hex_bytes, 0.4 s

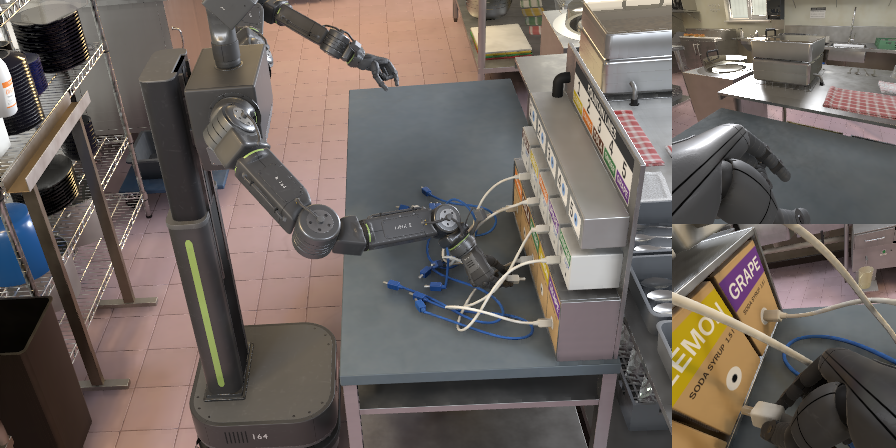R 290 1122 1413, 77 61 20, -3 34 -94, 4, tips 15 27 104, 13 50 106, 6 37 53, -9 37 47, -18 36 43. L 76 950 2144, 41 76 -50, -78 0 -63, 17, tips 13 -19 104, 13 -60 105, 5 -37 62, -8 -34 56, -18 -33 50. Base. Camera 1178, -5 55 83, 100 9 0

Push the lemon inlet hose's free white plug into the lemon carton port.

88B91D8986687C56D2FFF800800800800800800800800800800800800800800800800800800800800800C99800800800800800800800800800800800800800800800800800800
